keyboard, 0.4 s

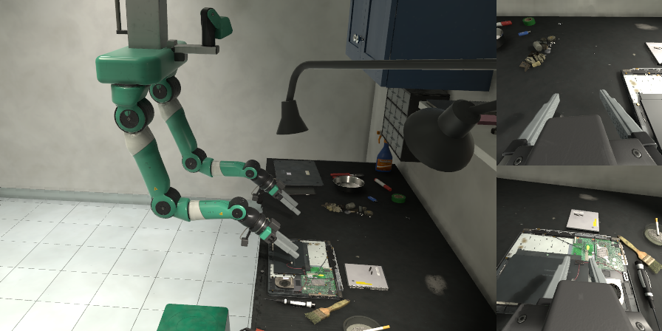R 176 808 1329, 79 61 -3, -4 0 -100, 36. L 214 814 1673, 76 65 -4, 1 -7 -100, 80. Base. Camera 1652, 1 36 93, 100 -3 0

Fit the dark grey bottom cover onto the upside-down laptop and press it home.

R> d1 f1 L> f1
